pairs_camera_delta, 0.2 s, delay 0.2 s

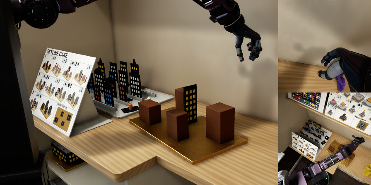R 357 -117 1048, 7 95 31, 98 -13 15, 22, tips 13 22 105, 20 57 105, 6 57 105, -8 34 55, -18 33 50. Base. Camera 486, -8 -95 -31

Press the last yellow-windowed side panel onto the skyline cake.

position x=+2 y=+1 z=-2 rotation rx=+0.1 ry=-0.1 rz=+0.0 grip=-1 thumb thumb_x=+0 thumb_y=-1 thumb_z=+0 index index_x=+0 index_y=+0 index_z=+0 middle middle_x=-1 middle_y=+0 middle_z=+0 ring ring_x=+0 ring_y=+0 ring_z=-1 little little_x=+0 little_y=+0 little_z=+0 | base forward=+16 left=+7 turn_left=+1.6
